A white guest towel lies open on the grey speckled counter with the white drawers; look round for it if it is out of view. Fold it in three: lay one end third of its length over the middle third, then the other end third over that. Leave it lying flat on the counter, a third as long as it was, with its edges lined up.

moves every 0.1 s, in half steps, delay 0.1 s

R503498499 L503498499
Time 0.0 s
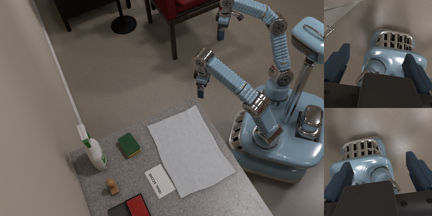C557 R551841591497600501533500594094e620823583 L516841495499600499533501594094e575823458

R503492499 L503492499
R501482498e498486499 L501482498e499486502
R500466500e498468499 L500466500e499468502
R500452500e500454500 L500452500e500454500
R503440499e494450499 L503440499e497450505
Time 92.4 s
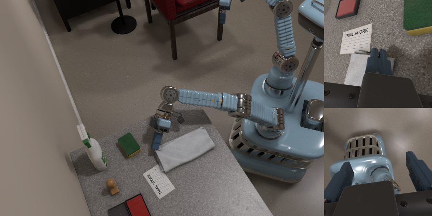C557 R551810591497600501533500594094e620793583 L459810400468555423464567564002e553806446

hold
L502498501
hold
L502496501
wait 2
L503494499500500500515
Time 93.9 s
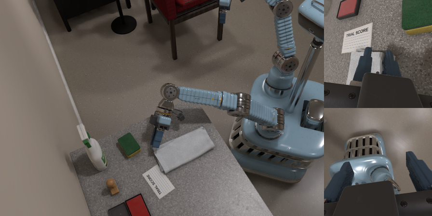C557 R551810591497600501533500594094e620793583 L460807403467556424464567565023e553806447

L508480518502504501500
hold
L503492506502502501500
hold
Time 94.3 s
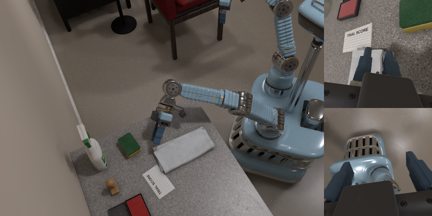C557 R551810591497600501533500594094e620793583 L460804405465556425465566566023e554805448

hold
hold
L514494503502502501500
L527490509506504501500
L537486512511506501500
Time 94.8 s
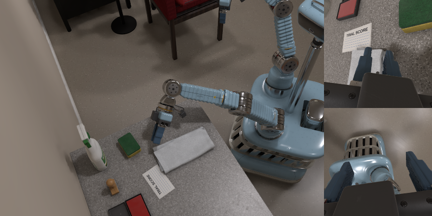C557 R550810591497600501533500594094e620793583 L461804406464557426466566567023e557803447

L537488512512506500500
L535490511512506500500
L537492512513506498500
L539492513514508499500
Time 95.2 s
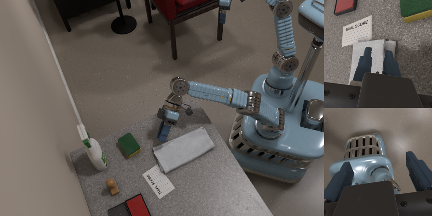C557 R551810591497600501533500594094e620793583 L467803407462561431468561572023e563800445

L538494515515508497500
L539494516515508497500
L540494518515510495500
L543492518516512493500
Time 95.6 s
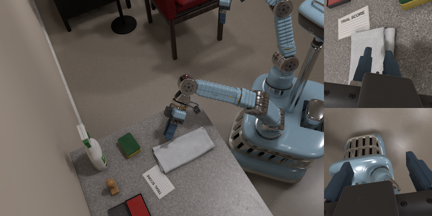C557 R551810591497600501533500594094e620793583 L474802410459568439473554579023e570797442

L545492519519514490500
L546494520520514489500
L547496522521514487500
L545496521520516486500
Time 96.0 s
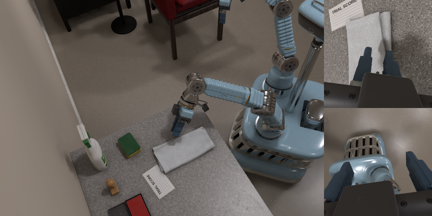C557 R551810591497600501533500594094e620793583 L482802413459577451482546587023e577796441

L545496519520516486500
L544496516518516485500
L544498516518516485500
L540500514516516484500
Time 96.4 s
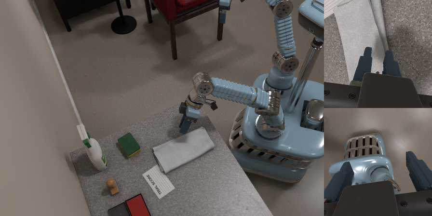C557 R551810591497600501533500594094e619793583 L490802417462585465495536593023e580795440

L539500513515514486500
L535500511515514486500
L534500513515514486500
L534502513515516486500
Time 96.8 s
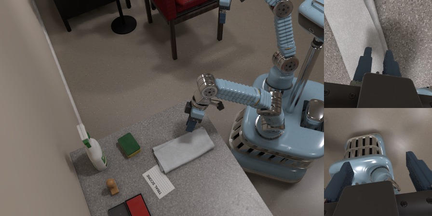C557 R551810591497600501533500594094e619793583 L497802419468592479509525596023e581795439

L533502514515514486500
L532504512513514485500
L531508511513514485500
L529510510512514484500
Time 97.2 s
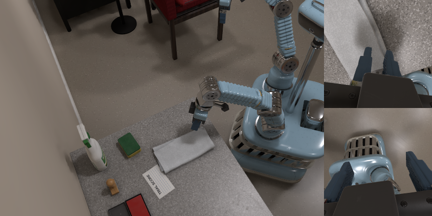C557 R551810591497600501533500594094e619793583 L502803422475596489519516597023e581795439

L529508510513516485500
L527508509512516484500
L526508508512514484500
L519506506
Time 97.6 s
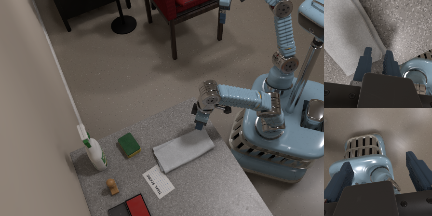C557 R551810591497600501533500594094e619793583 L507806423484599499530506595023e580795438

L510500503505504496500
hold
L502496501500500500500
hold
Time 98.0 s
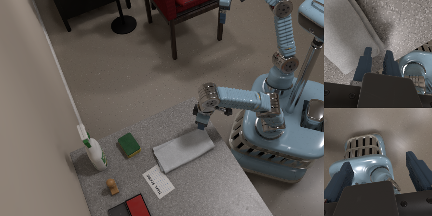C557 R551810591497600501533500594094e619793583 L509807424488599503534501594023e579796438

hold
L504504500
L506512501
L507516504
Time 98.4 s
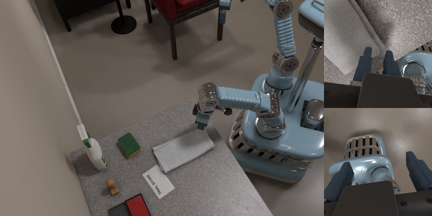C557 R551810591497600501533500594094e619793583 L509808424489599503534501594023e581795438

L508514507
L506510506
L507510504
L503508502
